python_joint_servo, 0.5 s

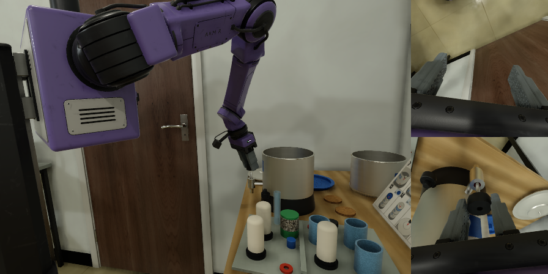R joints 112 13 38 95 72 51 -96, 557 -109 142, 35 -9 -93, 24 97 0, 35. L joints 149 111 46 136 -35 -146 90, 325 385 312, 0 0 -100, 0 100 0, 94. Torso joints 845. Base. Camera -81 -647 398, 62 77 -17, 77 -64 -6
right.servo_j([1.953, 0.228, 0.666, 1.662, 1.253, 0.883, -1.676])
right.gripper.move(0.035)
left.servo_j([2.598, 1.929, 0.805, 2.365, -0.608, -2.543, 1.573])
left.gripper.move(0.094)
torso.move(0.845)
base.move(0.000, 0.000, 0.000)

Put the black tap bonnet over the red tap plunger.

right.servo_j([1.923, 0.219, 0.657, 1.646, 1.231, 0.868, -1.650])
right.gripper.move(0.031)
